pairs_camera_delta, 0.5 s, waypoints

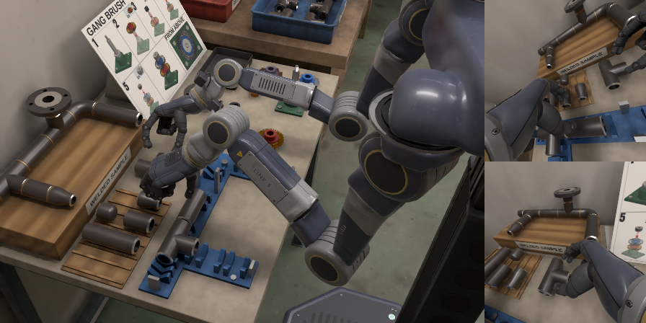R -194 -37 1215, -26 97 3, -94 -26 24, 54, tips 15 12 125, 24 81 125, 6 81 126, -10 40 67, -21 39 59. L -148 65 1065, -3 69 72, 100 5 0, 52, tips 14 -13 124, 24 -80 126, 6 -80 126, -10 -40 66, -22 -39 59. Base. Camera 880, 2 -72 -69

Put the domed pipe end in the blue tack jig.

R: position x=+0 y=+0 z=+0 grip=-1 thumb thumb_x=+0 thumb_y=+0 thumb_z=+0 index index_x=+0 index_y=+0 index_z=+0 middle middle_x=+0 middle_y=+0 middle_z=+0 ring ring_x=+0 ring_y=+0 ring_z=+0 little little_x=+1 little_y=+0 little_z=+0 | L: position x=-73 y=-3 z=-11 rotation rx=+4.2 ry=-24.9 rz=-22.4 grip=-1 thumb thumb_x=+1 thumb_y=-1 thumb_z=+0 index index_x=+0 index_y=+1 index_z=+0 middle middle_x=+0 middle_y=+1 middle_z=+0 ring ring_x=+0 ring_y=-1 ring_z=-1 little little_x=+0 little_y=+0 little_z=+0 | base forward=+0 left=+0 turn_left=+0.0
